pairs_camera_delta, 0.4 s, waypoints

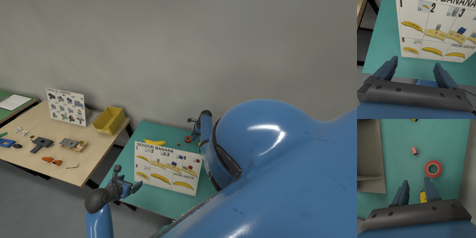R 113 141 1024, -34 74 58, 6 -60 80, 40. L -241 317 672, 16 17 97, 96 21 -20, 94. Base. Camera 949, 0 -69 -72

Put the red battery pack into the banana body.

R: position x=-84 y=+21 z=+18 rotation rx=+7.9 ry=-6.5 rz=-2.1 | L: position x=+0 y=+0 z=-1 rotation rx=-0.2 ry=+0.0 rz=+0.0 | base forward=+0 left=+0 turn_left=+0.0
